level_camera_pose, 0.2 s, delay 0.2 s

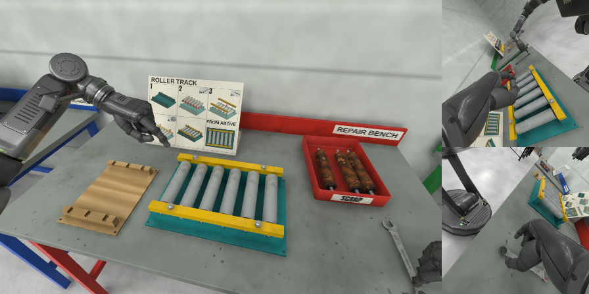R 459 522 160, 0 100 0, -98 0 22, 32, tips 15 14 124, 15 79 125, 6 44 74, -10 40 66, -21 39 60. L -191 319 418, 25 97 -5, -95 26 19, 0, tips 32 -78 95, 28 -109 121, 5 -40 64, -10 -38 59, -22 -37 55. Base. Camera 574, -1 62 78, 100 1 0
R615631290500600500402500522032t500500500i500500500m500500500r500500500l500500500 L452580354525597495405526519000t500500500i500500500m500500500r500500500l500500500 B500500500

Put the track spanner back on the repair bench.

R610619295500600501411500545043t500492500i500509500 Lr500501500
